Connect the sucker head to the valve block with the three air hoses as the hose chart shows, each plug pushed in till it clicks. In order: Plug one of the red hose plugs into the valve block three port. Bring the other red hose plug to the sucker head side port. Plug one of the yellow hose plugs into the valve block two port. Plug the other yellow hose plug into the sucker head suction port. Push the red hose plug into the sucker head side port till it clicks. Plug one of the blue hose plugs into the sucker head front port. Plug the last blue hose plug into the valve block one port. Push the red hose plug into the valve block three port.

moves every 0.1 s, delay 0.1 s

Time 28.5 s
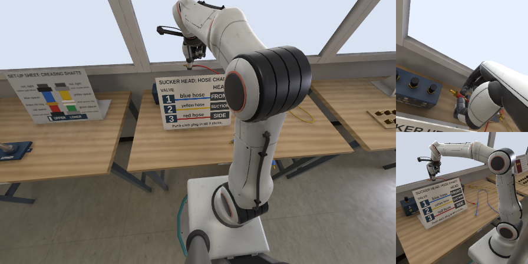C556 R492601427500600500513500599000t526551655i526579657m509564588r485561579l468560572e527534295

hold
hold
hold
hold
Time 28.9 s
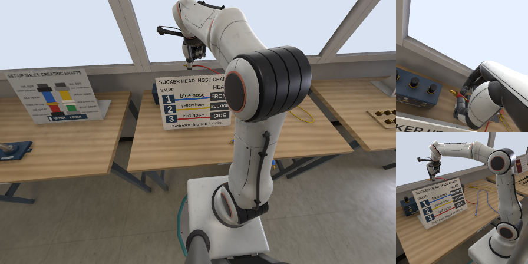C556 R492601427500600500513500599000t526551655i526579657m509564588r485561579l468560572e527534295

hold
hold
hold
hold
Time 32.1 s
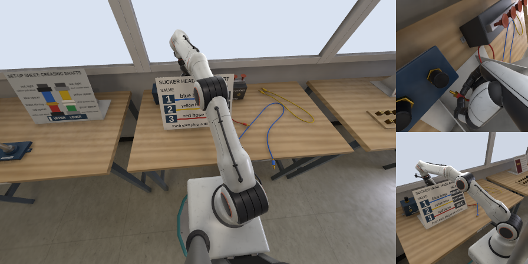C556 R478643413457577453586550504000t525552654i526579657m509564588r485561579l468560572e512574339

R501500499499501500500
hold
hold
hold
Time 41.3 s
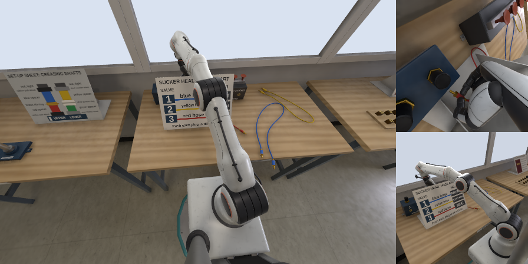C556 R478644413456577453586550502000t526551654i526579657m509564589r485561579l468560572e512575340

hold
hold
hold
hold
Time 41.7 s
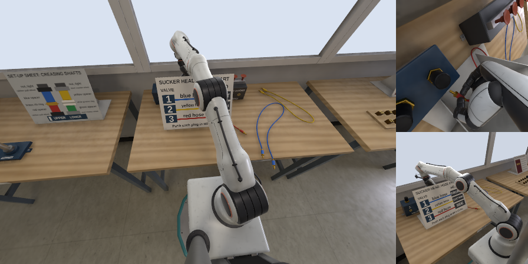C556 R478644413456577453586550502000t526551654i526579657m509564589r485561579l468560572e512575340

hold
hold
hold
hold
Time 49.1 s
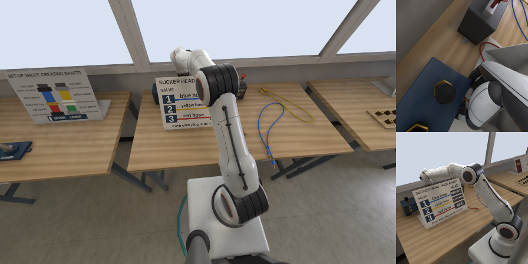C556 R474658422448585494585552499000t524551654i526582657m509564589r486561580l469560572e514557327

R502497498498498500500t500490501i498512499m500499508r500500505l501496504
R504494498496497500500t500493500i499508499m500497510r500499506l501498505
R506491499494497500500t500496500m500499510r500499504l501498508
R507490498494496500500m500500507r500496506
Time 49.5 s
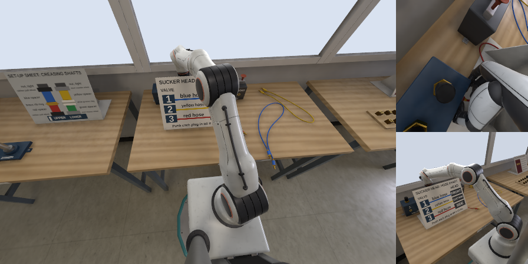C556 R475657422448585491586552499014t524542655i524592656m509562597r486560584l469557576e514558328

R507491498496494500500m500501505r500498507l501499506
R506492498498493500500r500498505l501500502
R506491499498491500500m500500502r500500503l501500502
R506489499498490500500r500500502
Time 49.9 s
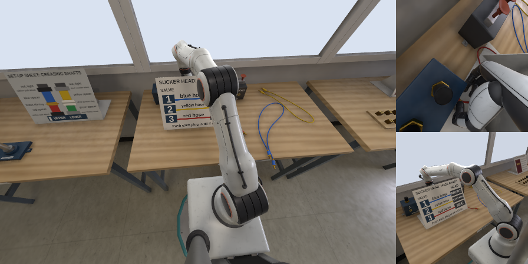C556 R478653421450585482586551503015t524541654i525592656m509562604r486557592l470556583e515560330

R507488500499490500500
R507487500499489500500
R506485500499489500500
R505485500500489499500
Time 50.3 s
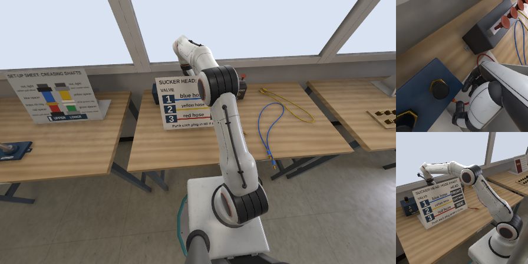C556 R480648420454584472584551515015t524541654i525592656m509562605r486557594l470556584e516560331

R504484501501490499500
R503483501502490500500
R502481501502490500500
R502479501503489499500
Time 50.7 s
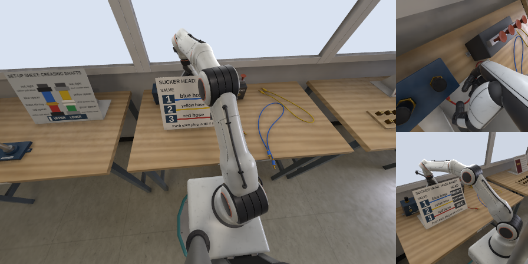C556 R482642421460585466581550529015t524541654i525592656m509562605r486557594l470556584e516559330

R501478502504488499500
R500477502505488498500
R500475502506486498500
R500473503508485498500
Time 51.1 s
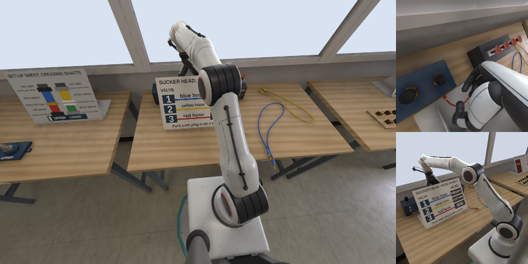C556 R483633422468588464576547546015t524541654i525592656m509562605r486557594l470556584e516557327

R502473504509484498500
R502475504509485498500
R503478504508485498500
R504479504508486498500
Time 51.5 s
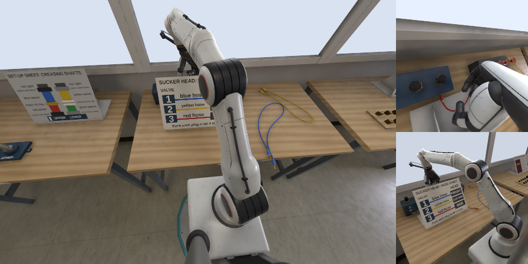C556 R483622424479592468563538567015t524541654i525592656m509562605r486557594l470556584e516550321

R505481503509486498500
R505481502509487498500
R505483502508488499500
R505484502508488499500
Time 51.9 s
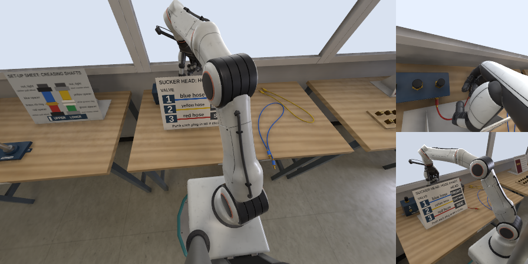C556 R485614426488596476548527583015t524541654i525592656m509562605r486557594l470556584e519545314

R507485501508489498500
R507485499508489498500
R507485499508488498500
R508485499508488498500
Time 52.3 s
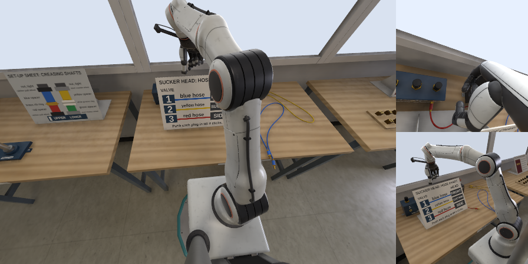C556 R488608428494599485533516593015t524541654i525592656m509562605r486557594l470556584e522540307

R508486498507489499500
R508488498507490499500
R506490498506492499500
R505492498505494499500
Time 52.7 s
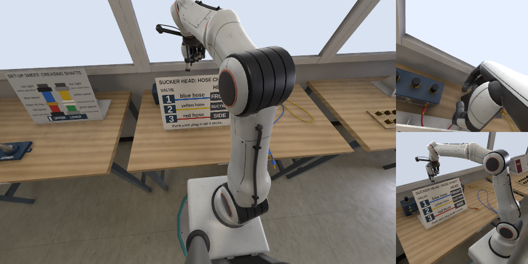C556 R491602428499600495516505599015t524541654i525592656m509562605r486557594l470556584e526535299

R503495498
R502497499501499500500
hold
hold
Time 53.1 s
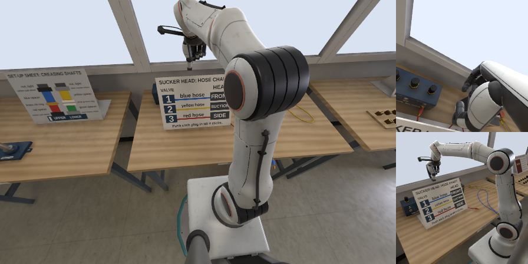C556 R492600428500600500510500599015t524541654i525592656m509562605r486557594l470556584e527534296

R505496497503499499500
R510492495506497497500
R514488492509496495500
R516487491512495494500
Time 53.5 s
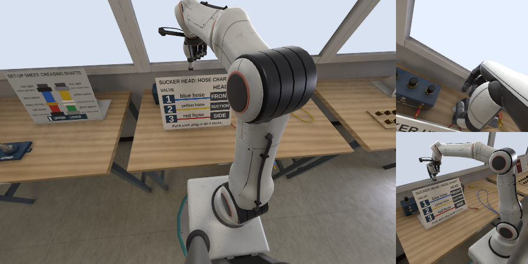C556 R494599428503600504508496600015t524541654i525592656m509562605r486557594l470556584e528533293

R519486490514493492500
R523486489514492491500
R524489488514491492500
R525492486514491492500
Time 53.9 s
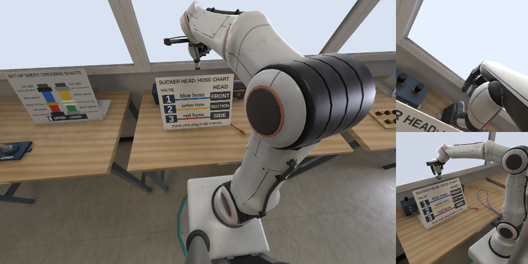C556 R503593425512596524496476597015t524541654i525592656m509562605r486557594l470556584e533529279

R525495486514490492500
R525497486513489492500
R526500485511488492500
R525503485510488492500
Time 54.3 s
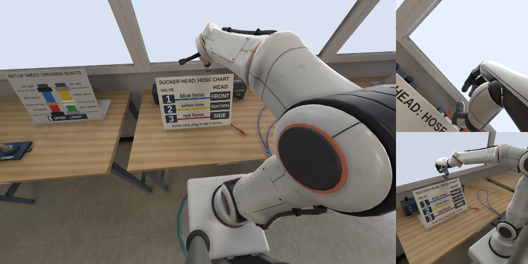C556 R513590421518587546477458588015t524541654i525592656m509562605r486557594l470556584e538528264

R520504488507490494500
R515504492504493496500
R512503494503494497500
R511505493501493497500
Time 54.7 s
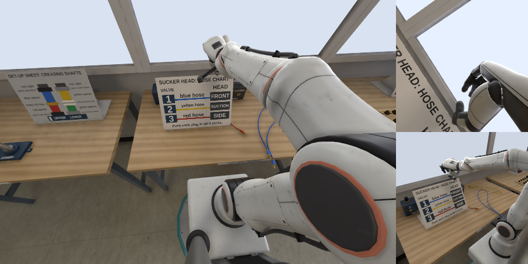C556 R522591416517579559460451577015t524541654i525592656m509562605r486557594l470556584e539529254

R513505490501491496500
R518507487501488494500
R523511484500485492500
R524512483499484492500
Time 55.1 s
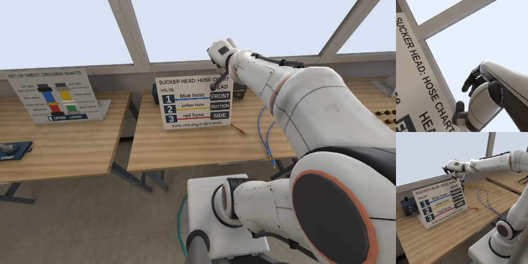C556 R528593412514576563446452569015t524541654i525592656m509562605r486557594l470556584e537529251

R523514483497484492500
R522515483495484492500
R520516484493484492500
R519517485492484492500
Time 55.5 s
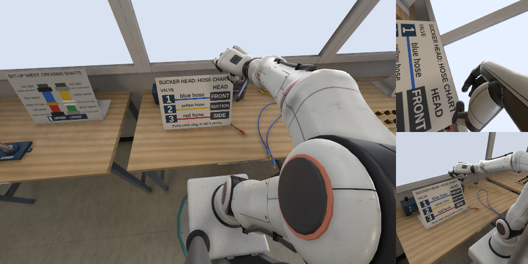C556 R537598405508576564425462554015t524541654i525592656m509562605r486557594l470556584e534529253

R519517487492484493500
R518518487491484493500
R517519486491484493500
R516520487491484493500
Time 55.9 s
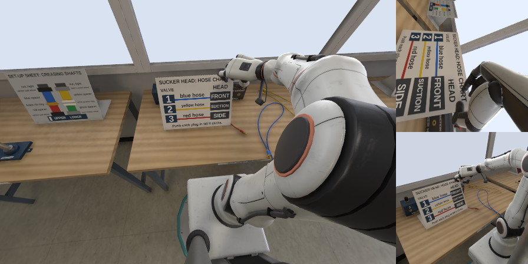C556 R544607397502582557410476537015t524541654i525592656m509562605r486557594l470556584e536528262

R515521487491484493500
R514521488491484494500
R513520488491484494500
R512520489491484494500
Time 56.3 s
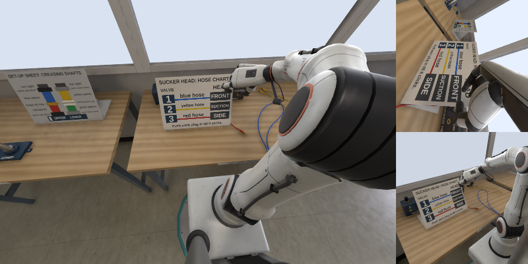C556 R551616390497588547402489516015t524541654i525592656m509562605r486557594l470556584e541528273

R511521489491484494500
R510522490491484494500
R509522490491484494500
R509522490491484494500
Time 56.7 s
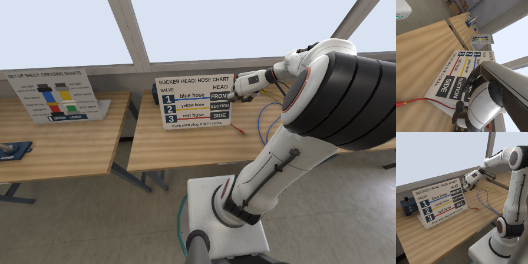C556 R556626384495594534400498492015t524541654i525592656m509562605r486557594l470556584e546530283

R508522490491484495500
R508522490491484495500
R508522490491485495500
R507522490490485495500
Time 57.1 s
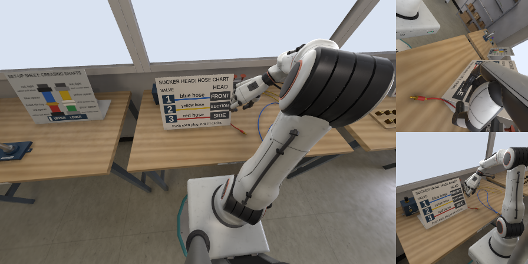C556 R560636379496598520405503468015t524541654i525592656m509562605r486557594l470556584e551533294

R506522491490484495500
R506522491491484495500
R505521491491485495500
R505518492492487496500
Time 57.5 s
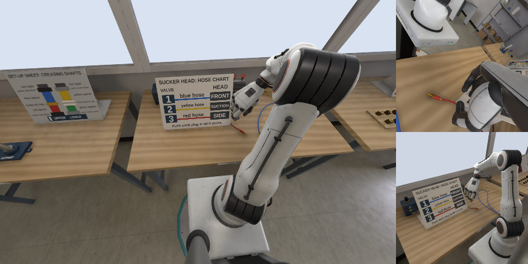C556 R563646374500600506416503446015t524541654i525592656m509562605r486557594l470556584e553538305

R504515494494489496500
R503511495495491497500
R502507496496494498500
hold
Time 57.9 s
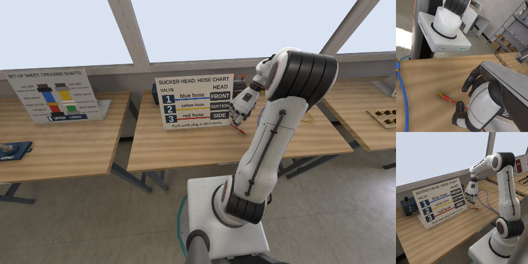C556 R565653371505600496427501432015t524541654i525592656m509562605r486557594l470556584e553543312

hold
R499499499
hold
hold
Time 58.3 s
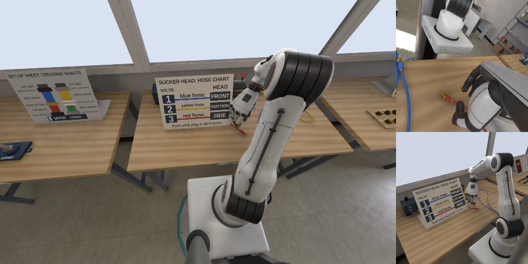C556 R566654370506600494428500430015t524541654i525592656m509562605r486557594l470556584e553543313

hold
R499500499
hold
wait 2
R503503494501501501500
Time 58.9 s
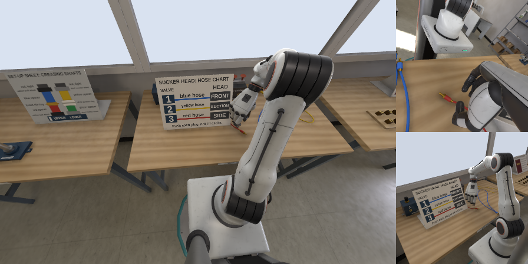C556 R565654370506600494428500430015t524541654i525592656m509562605r486557594l470556584e553543313

R505508490503501502500
R506516490503502502500
R504521492502502502500
R502521495
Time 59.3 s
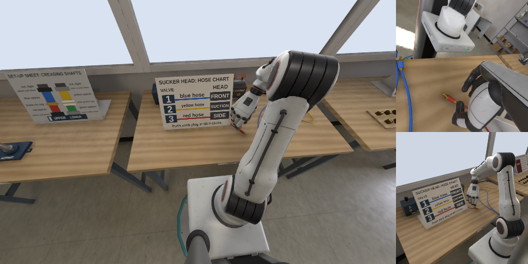C556 R567658368503600497427500432015t524541654i525592656m509562605r486557594l470556584e554543312

R501517498
R500515499
R500513499501500500500
R500509499
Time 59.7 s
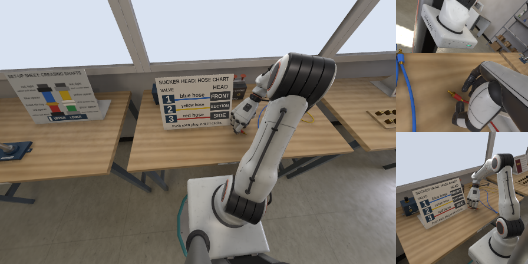C556 R567667366502600497426500432015t524541654i525592656m509562605r486557594l470556584e556545315

R500506499
R500504499
R500504499
hold
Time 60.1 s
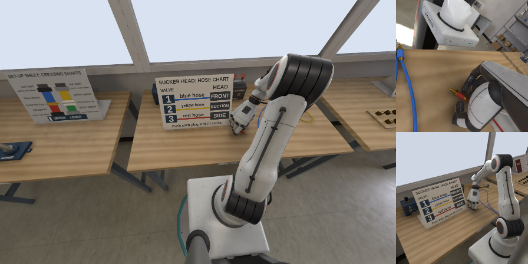C556 R567670366502600498426500432014t524541654i525592655m509562605r486557594l470556584e556546316

Rt500503500i500498501m500500499r500500499l500500499
Rt500506499i500496500m500499495r500500496l500500496
Rt501507498i501494499l501500496
Rt501507498i501494499m500500495r500500496l501501496
R500502500t501510497i501490497m500500495r500500496l501501496
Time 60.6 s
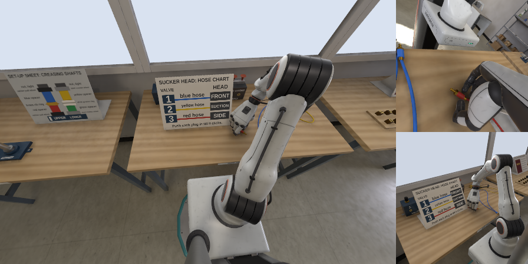C556 R567670367502600498426500432007t525546653i525588654m509561601r486557590l470556581e557546316

R500502500t501512496i502489496m500500496r500500496
Rt501511496i502490496m500500496r500501496l500501497
R500501499t501511496i502490497m500500496r500501496l500501497
Ri501489497m500500496r500501496l500501497
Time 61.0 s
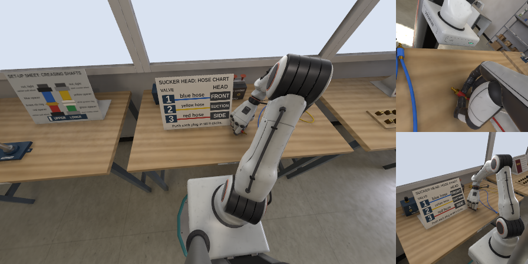C556 R567671367502600498426500432000t525553651i527582652m509561596r486557585l470557577e557546316

Rt501511496m500501496r499501497l500501497
R500502499t501512495i502488495r499501498
Rt501513495i502487495m500502498r499502498l500501498
R500498499
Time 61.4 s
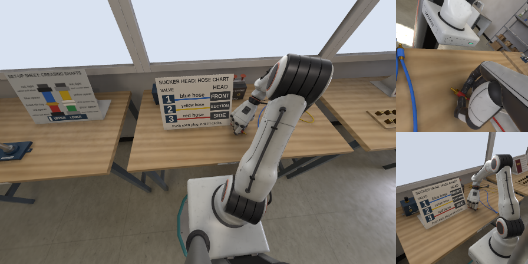C556 R567671367502600498426500432000t525554652i526582653m509562590r486558581l469559573e557546316

R500494499
R500491499t502514494i503486494r500502499
R500489500
R500487500
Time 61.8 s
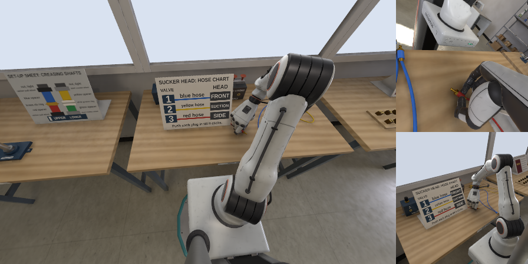C556 R567669366502600498426500432000t525554653i526582655m509563589r486560580l469559572e556545315

R500485499t502515493i502485492
R499482499
R499482499
R500488499
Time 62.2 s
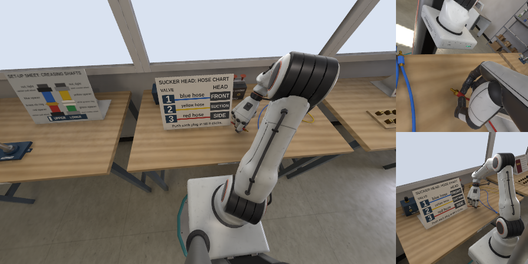C556 R567662367502600498426500432000t525554653i527581656m509563589r486561579l469559572e555543312

hold
hold
hold
hold
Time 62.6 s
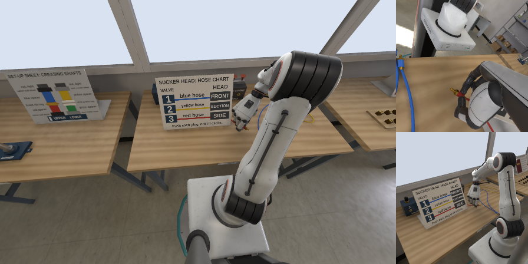C556 R567660366502600498426500432000t525554653i527581656m509563589r486561579l469559572e555542311

hold
R501498501501503500500
R502497503502507501500
R502496505504511501500
R503496506505513501500
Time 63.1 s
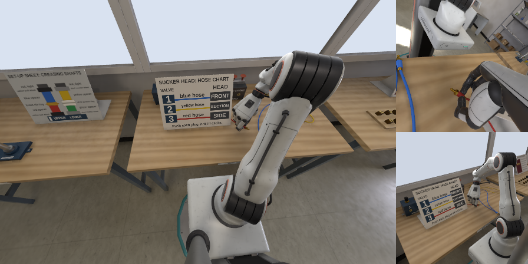C556 R568659367502600499423501436000t525554653i527581656m509563589r486561579l469559572e555542311

R504495507505515501500
R505494508505517502500
R505493509506518502500
R505493509506518502500
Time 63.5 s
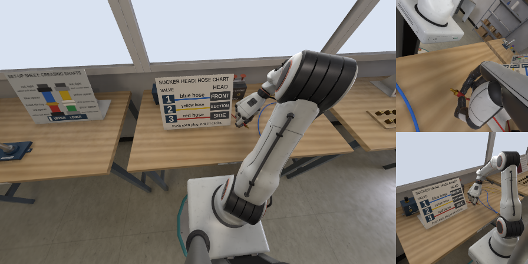C556 R569657371500600506411503455000t524554653i527581656m509563589r486561579l469559572e557540307

R504493509506518502500t503514494
R504494509506518502500
R505494509505518502500
R505493509505518502500
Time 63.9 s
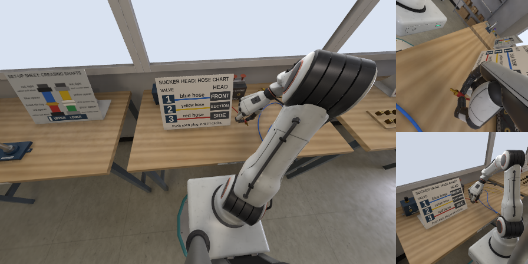C556 R571655376500599514402503482000t525554653i527581656m509563589r486561579l469559572e558538301

R504494509506518502500
R504494508506517502500
R504494508505517502500
R504494508505518502500
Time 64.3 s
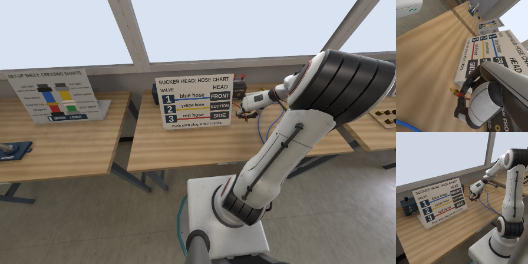C556 R573653381502598520400500509000t525554653i527581656m509563589r486561579l469559572e557535296

R504495508505518502500
R504495508505518502500
R503495508505518502500
R502495507504517501500
